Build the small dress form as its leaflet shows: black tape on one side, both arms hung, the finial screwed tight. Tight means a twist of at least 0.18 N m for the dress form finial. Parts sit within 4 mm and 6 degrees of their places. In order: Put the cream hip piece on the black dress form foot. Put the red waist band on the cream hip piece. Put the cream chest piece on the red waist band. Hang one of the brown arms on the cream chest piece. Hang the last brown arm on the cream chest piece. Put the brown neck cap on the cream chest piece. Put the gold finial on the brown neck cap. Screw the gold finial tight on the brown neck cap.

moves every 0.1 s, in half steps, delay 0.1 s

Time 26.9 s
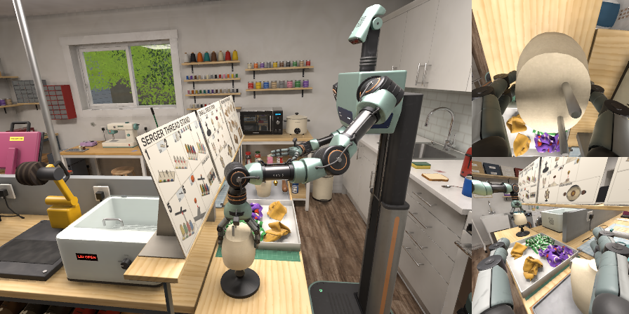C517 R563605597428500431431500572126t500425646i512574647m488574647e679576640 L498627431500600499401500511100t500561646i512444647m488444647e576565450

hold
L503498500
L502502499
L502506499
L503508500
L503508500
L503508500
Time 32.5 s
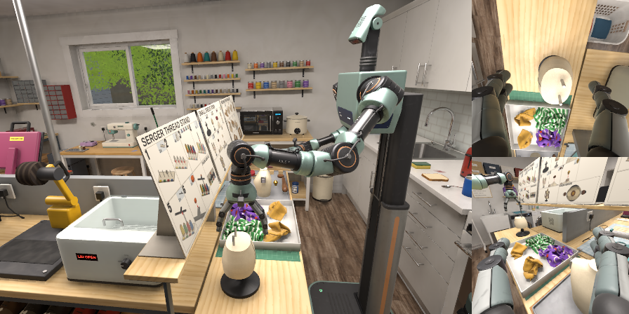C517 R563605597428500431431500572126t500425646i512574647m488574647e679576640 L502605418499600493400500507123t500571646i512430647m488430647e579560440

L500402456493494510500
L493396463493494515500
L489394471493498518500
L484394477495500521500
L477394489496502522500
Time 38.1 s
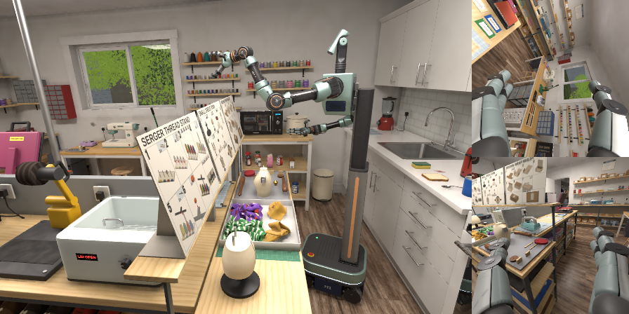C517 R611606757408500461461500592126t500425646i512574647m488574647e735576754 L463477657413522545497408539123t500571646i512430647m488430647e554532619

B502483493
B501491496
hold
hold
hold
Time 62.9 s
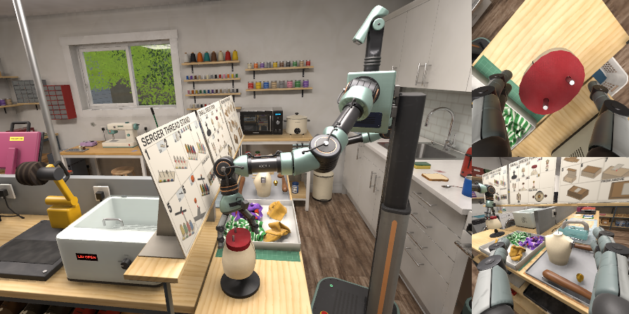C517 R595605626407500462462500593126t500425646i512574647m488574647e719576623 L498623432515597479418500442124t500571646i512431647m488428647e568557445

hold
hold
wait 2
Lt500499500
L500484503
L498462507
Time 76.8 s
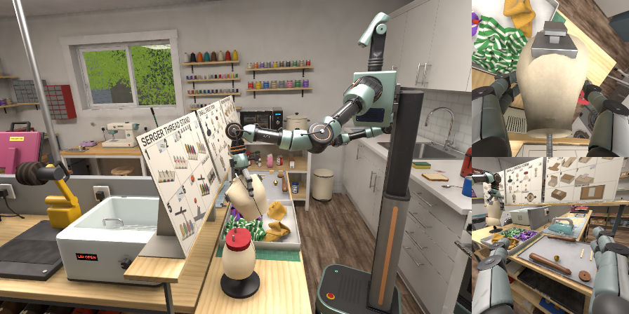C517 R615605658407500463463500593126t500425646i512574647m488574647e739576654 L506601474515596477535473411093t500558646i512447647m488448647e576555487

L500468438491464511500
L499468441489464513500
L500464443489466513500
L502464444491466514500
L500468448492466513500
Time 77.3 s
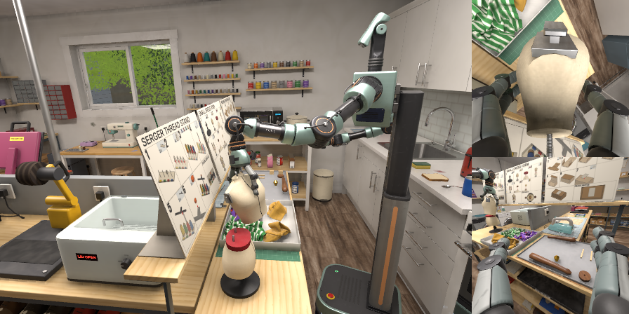C517 R615605658407500463463500593126t500425646i512574647m488574647e739576654 L504593457512595473565471430093t500558646i512447647m488448647e576548482

L500468448492466513500
L497468452492468516500
L497468452491466519500
L497472455493466518500
L497474458493468518500
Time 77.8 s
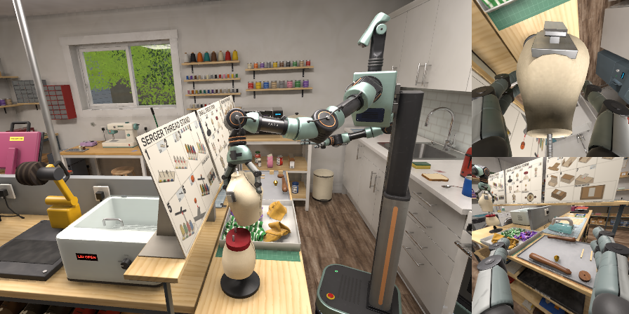C517 R615605658407500463463500593126t500425646i512574647m488574647e739576654 L503586443508595469588479457093t500558646i512447647m488448647e576541479

L493476460493468520500
L490484465494470522500
L486496468494472522500
L487512475496478518500
L492532489497488510500
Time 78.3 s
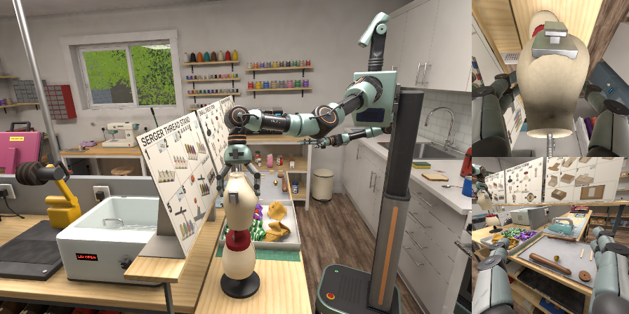C517 R615605658407500463463500593126t500425646i512574647m488574647e739576654 L499583433500594465599495485093t500558646i512447647m488448647e575538478

L499532498498496504500
L503514500
hold
hold
hold
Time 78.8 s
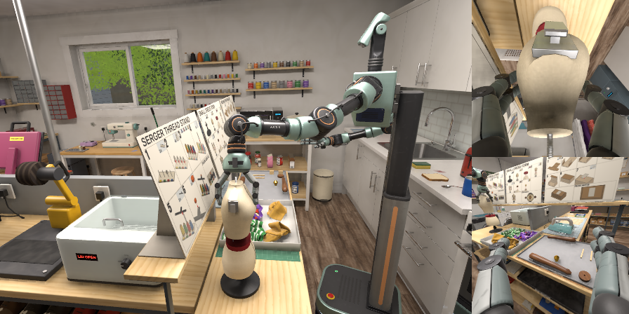C517 R615605658407500463463500593126t500425646i512574647m488574647e739576654 L498589432498593464599497489093t500558646i512447647m488448647e574539479

hold
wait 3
L505494504
L506492505
L506492505
hold
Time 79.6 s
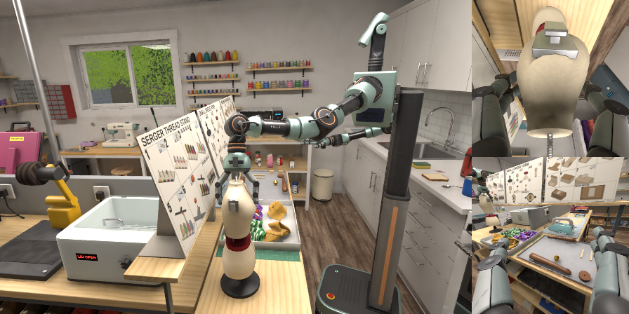C517 R615605658407500463463500593126t500425646i512574647m488574647e739576654 L498589432498593464599497488093t500558646i512447647m488448647e575539478

hold
hold
L504498502
L504502502503498500500
L504504502
L503504500503500500500
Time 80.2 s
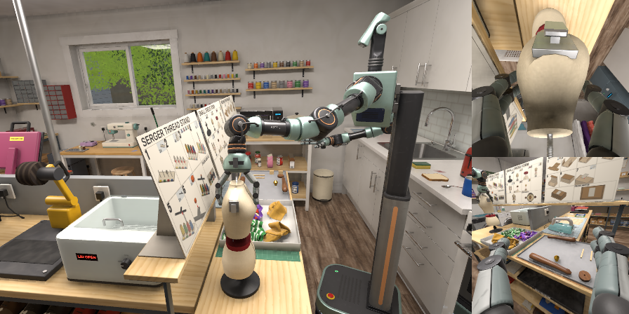C517 R615605658407500463463500593126t500425646i512574647m488574647e739576654 L498590432499594466599498489093t500558646i512447647m488448647e575539479

L504506502
L504506502
L504506502500500500500
L504506502
L504506502
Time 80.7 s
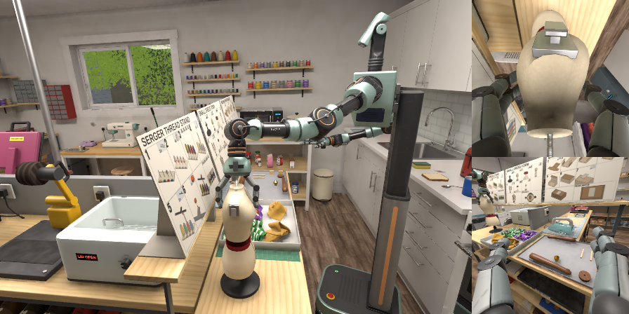C517 R615605658407500463463500593126t500425646i512574647m488574647e739576654 L498593432499594467599498489093t500558646i512447647m488448647e574539479

L503506500
L503506500
L504504502
L504504502
L504506502
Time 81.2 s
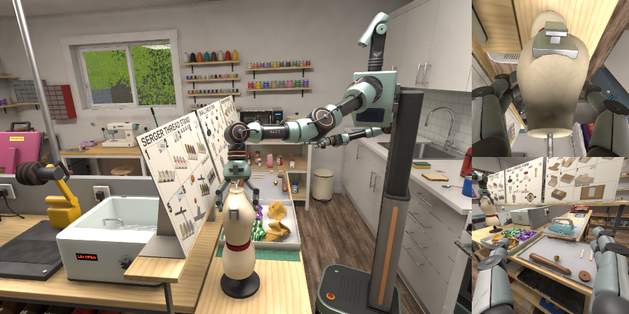C517 R615605658407500463463500593126t500425646i512574647m488574647e739576654 L498596432499594467599497489093t500558646i512447647m488448647e574540480

L504504502
hold
hold
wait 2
Lt500471499i500522499m500521499
Lt500492501i500507501m500506501
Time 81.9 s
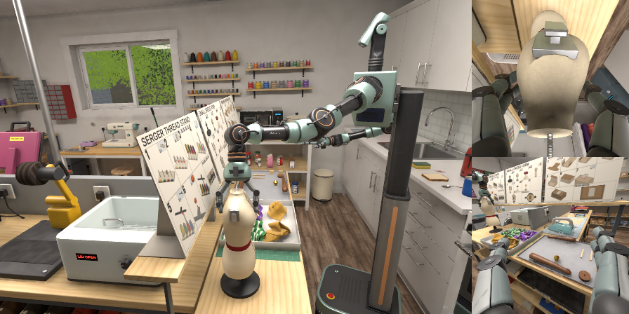C517 R615605658407500463463500593126t500425646i512574647m488574647e739576654 L498597432499594467599497489094t500558646i512447647m488448647e573540481

Lt500501500i500499500m500499500
Lt500502500i500498500m500498500
Lt500503500i500497500m500497500
Lt500504500i500496500m500496500
L503498500t500509499i500488500m500488500
Lt500506500i500490500
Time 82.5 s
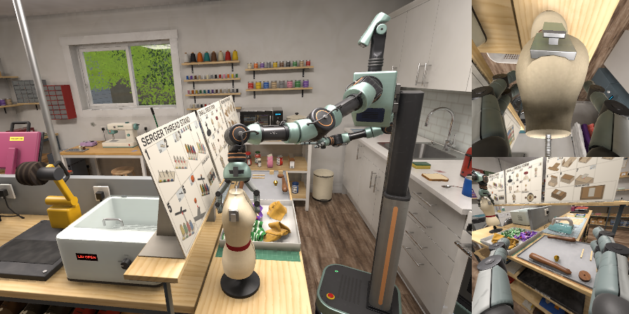C517 R615605658407500463463500593126t500425646i512574647m488574647e739576654 L498597432499594467599497489103t500564646i512442647m488444647e573540481

Lt500502500i500494500m500493500
Lt500499500
Li500501500
hold
L504490502
L504470509
L505452516
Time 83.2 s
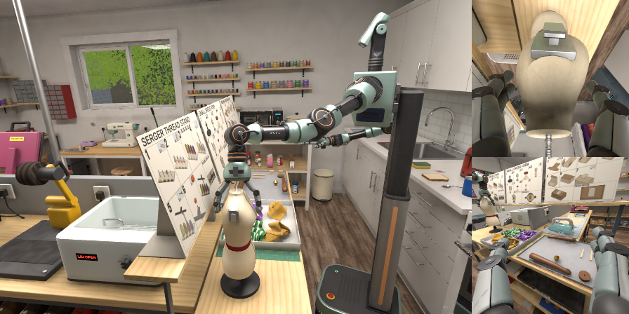C517 R615605658407500463463500593126t500425646i512574647m488574647e739576654 L498596433499594467599498489115t500567646i512435647m488435647e573540481

L505440521
L507434527499500498500
L515440544498502494500
L521458559496504488500
L522504571495506484500
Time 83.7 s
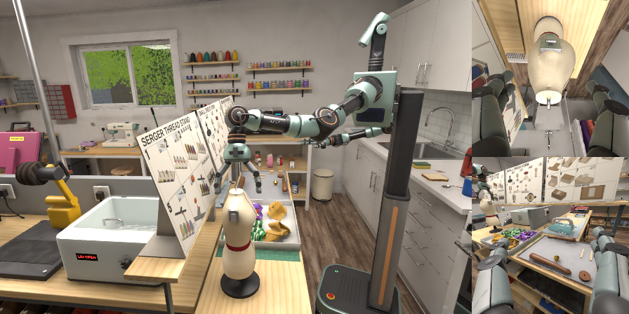C517 R615605658407500463463500593126t500425646i512574647m488574647e739576654 L499582440500594466599496488115t500567646i512435647m488435647e576540477

L523546580495508484500
L522568578497508485500
L521574569499508488500
L518576566500510490500
L518576566502510493500
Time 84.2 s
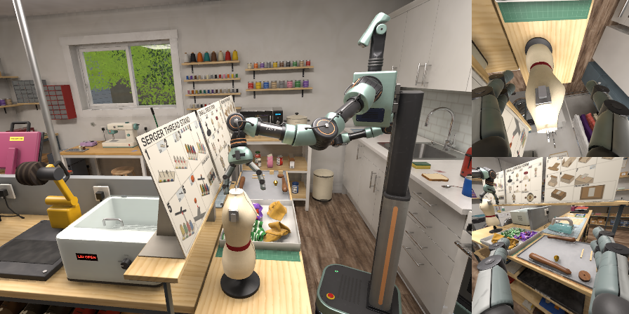C517 R615605658407500463463500593126t500425646i512574647m488574647e739576654 L505593460510592462597482482115t500567646i512435647m488435647e578551482

L519576570504508495500
L518572569505506496500
L517572571506506498500
L519570573507508500500
L520568575508506501500
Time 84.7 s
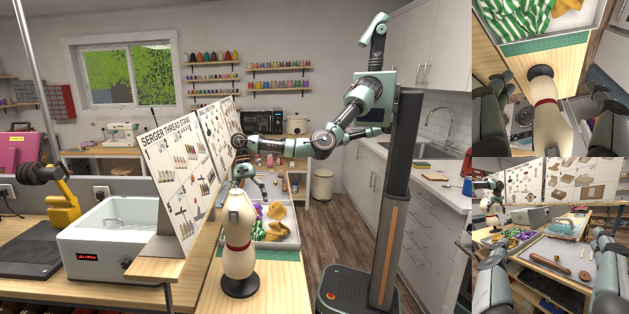C517 R615605658407500463463500593126t500425646i512574647m488574647e739576654 L509615479511592464594478474115t500567646i512435647m488435647e581563490

L519564577508504504500
L518560579509504506500
L517556584511506505500
L518552589512504506500
L518544589511502509500
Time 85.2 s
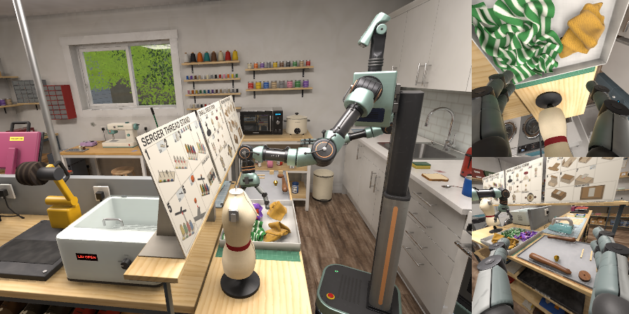C517 R615605658407500463463500593126t500425646i512574647m488574647e739576654 L513633501507595471593483467115t500567646i512435647m488435647e587574500

L517538594511502509500
L517530599511500509500
L516520600511498512500
L519512600512496513500
L519500597512496513500
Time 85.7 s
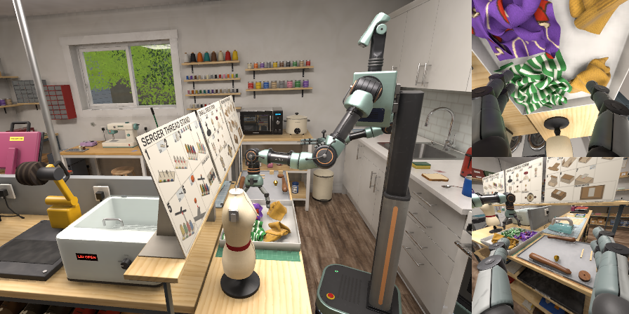C517 R615605658407500463463500593126t500425646i512574647m488574647e739576654 L517643527498598481594495465115t500567646i512435647m488435647e593583512

L519492590509494513500
L519488570508494511500
L517488550506496508500
L510494525
hold
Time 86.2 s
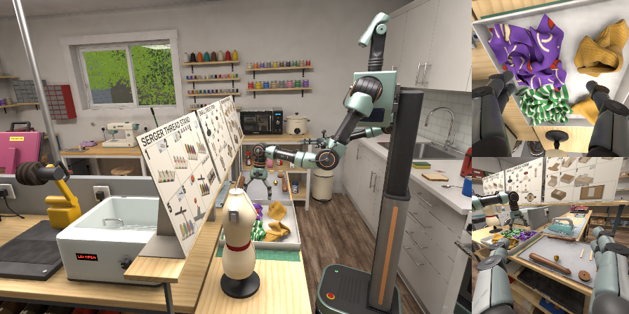C517 R616605658407500463463500593126t500425646i512574647m488574647e739576654 L521641549488599488595508470115t500567646i512435647m488435647e600588522

hold
hold
hold
hold
L500498497
L499500496
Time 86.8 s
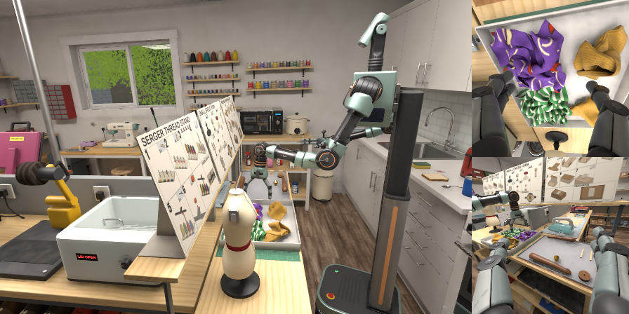C517 R615605658407500463463500593126t500425646i512574647m488574647e739576654 L521642550488599488595508470115t500567646i512435647m488435647e600588523

hold
hold
hold
B502497500
B507489500
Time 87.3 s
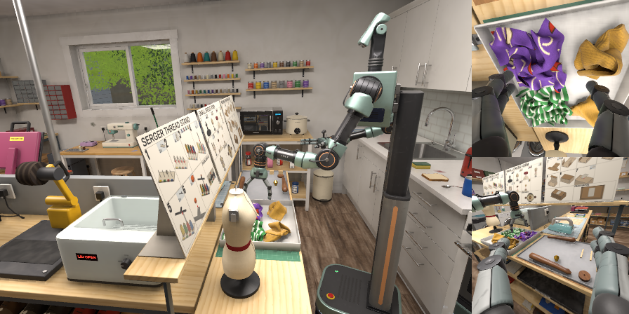C517 R615605658407500463463500593126t500425646i512574647m488574647e739576654 L521642550488599488595508470115t500567646i512435647m488435647e600588523

B515478500
B522468500
B527460500
B531454501
B534449501
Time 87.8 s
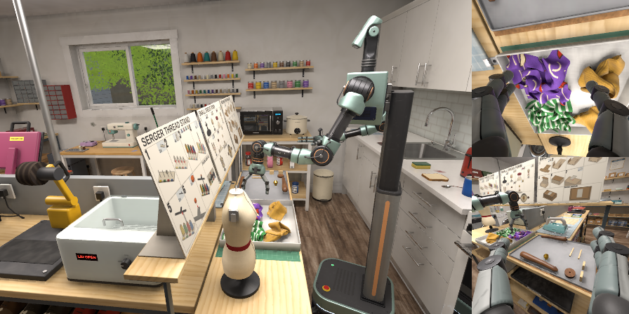C517 R614605677407500463463500593126t500425646i512574647m488574647e738576670 L519642568488599489595508470115t500567646i512435647m488435647e599588539

B535448500
B533450500
B531454501
B528459501
B523466500
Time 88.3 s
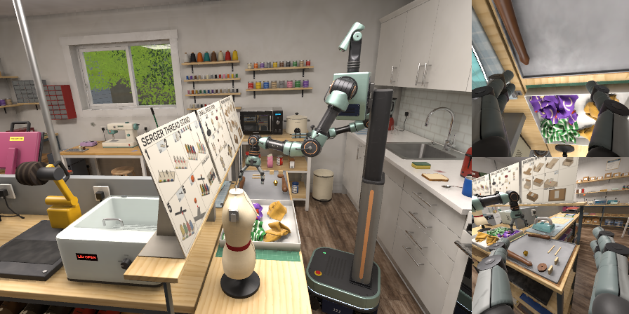C517 R610606710407500462462500593126t500425646i512574647m488574647e734576703 L516642601488599488595508470115t500567646i512435647m488435647e596588571

B517475500
B510486500
hold
hold
hold
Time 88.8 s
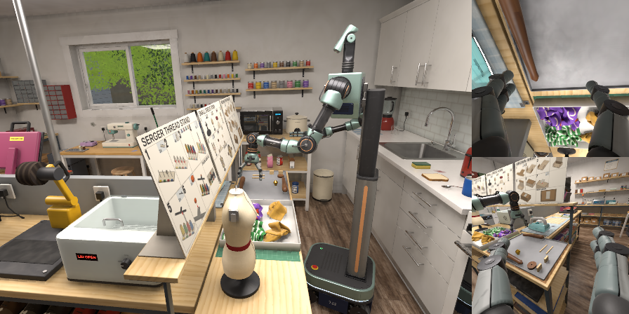C517 R609606721407500462462500593126t500425646i512574647m488574647e733576717 L515642612488599488595508470115t500567646i512435647m488435647e594588585

hold
hold
hold
hold
hold
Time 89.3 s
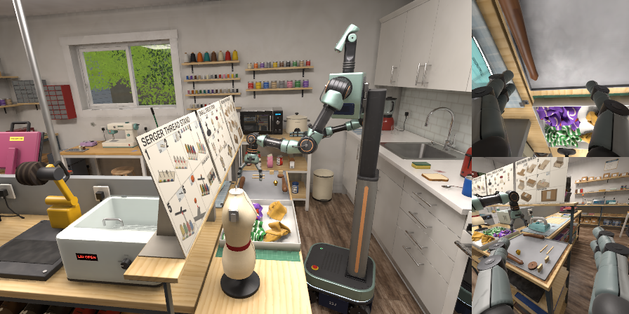C517 R609606721407500462462500593126t500425646i512574647m488574647e733576716 L515642612488599488595508470115t500567646i512435647m488435647e594588585

hold
hold
L497500520504496502500
L490500544506492505500
L486500562509490509500
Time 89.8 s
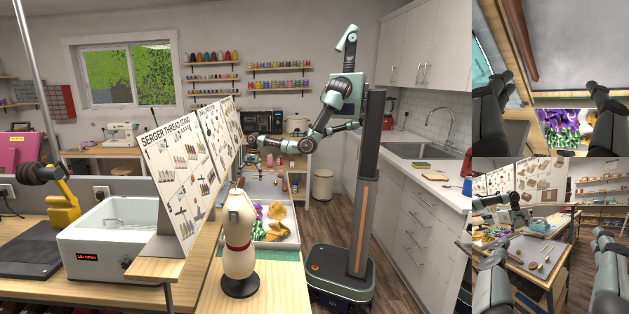C517 R609605720407500462462500593126t500425646i512574647m488574647e733576716 L514642614487599490596510472115t500567646i512435647m488435647e594588586

L484502576513488511500
L483502582513486511500
L481500583514484512500
L482502577514486512500
L485506571513488511500
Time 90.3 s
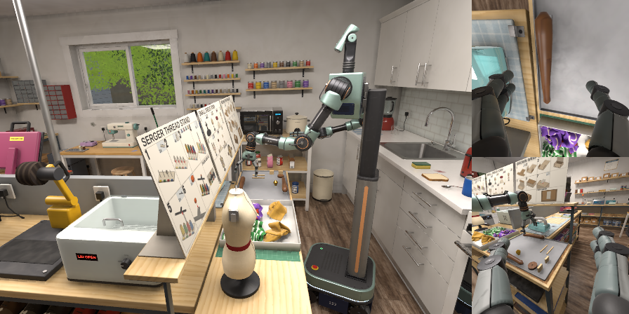C517 R609605720407500462462500593126t500425646i512574647m488574647e733576716 L509643636479598499597521487115t500567646i512435647m488435647e593586600

L485512551509492506500
L490518530505494504500
L495512511
hold
hold
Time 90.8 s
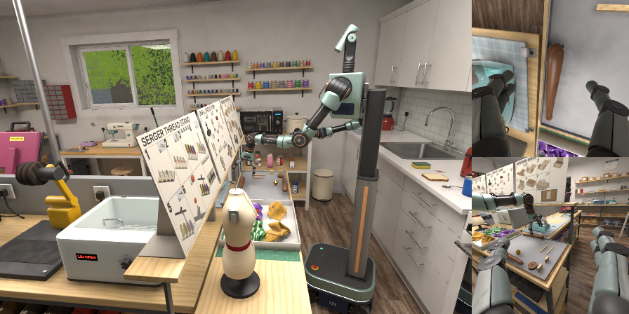C517 R609605720407500462462500593126t500425646i512574647m488574647e733576716 L506646646475597502596526494115t500567646i512435647m488435647e591584608

hold
hold
hold
L504510499t500492500i500507500m500507500
L507520500500502500500t500488500i500511500m500511500
L504524499i500511500m500511500
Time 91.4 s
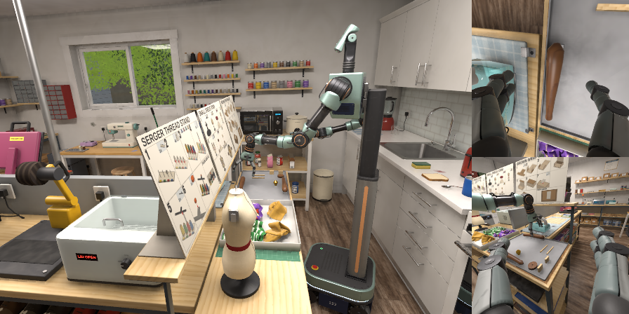C517 R609605720407500462462500593126t500425646i512574647m488574647e733576716 L506647646474597502596526494112t500565646i512436647m488436647e591584607

L500522500t500493500i500511500m500510500
L497522500t500495500i500511500m500511500
L494524499503500500500t500495500i500511500m500511500
L493526498t500494500i500511500m500511500
L493526498t500492500i500511500m500511500
